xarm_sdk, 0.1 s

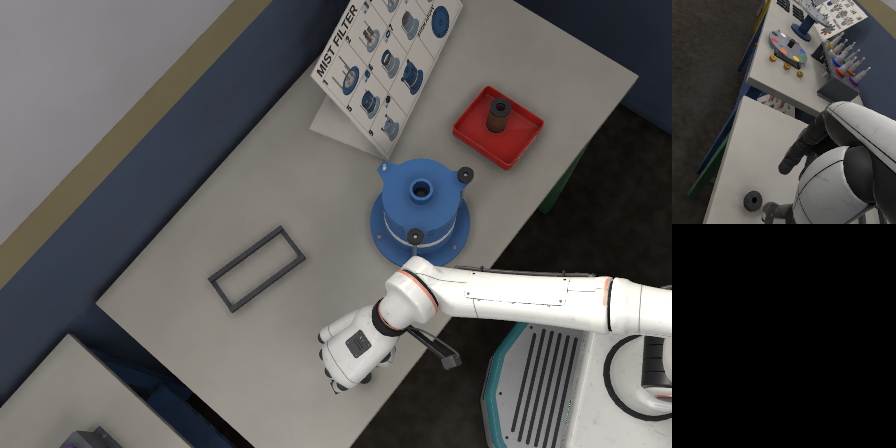R 593 166 965, 1 0 -100, 64 77 0, 23, tips 21 35 177, 21 98 178, 9 62 105, -14 57 94, -30 55 84. Camera 474 298 2308, 18 -27 -95, -95 -29 -9
arm.set_servo_cartesian([593.2, 165.8, 964.7, 179.8, 0.2, 139.9])
arm.set_gripper_position(145)
arm.move_thumb(21.0, 35.2, 176.6)
arm.move_index(21.4, 98.0, 177.9)
arm.move_middle(9.1, 61.6, 105.0)
arm.move_ring(-13.8, 56.7, 93.6)
arm.move_little(-30.0, 55.1, 84.5)

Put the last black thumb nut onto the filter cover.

arm.set_servo_cartesian([593.4, 167.3, 937.8, 179.8, 0.2, 139.9])
arm.set_gripper_position(149)
arm.move_thumb(21.1, 35.2, 176.7)
arm.move_index(21.2, 98.2, 177.8)
arm.move_middle(9.0, 61.6, 105.1)
arm.move_little(-29.7, 55.1, 84.6)
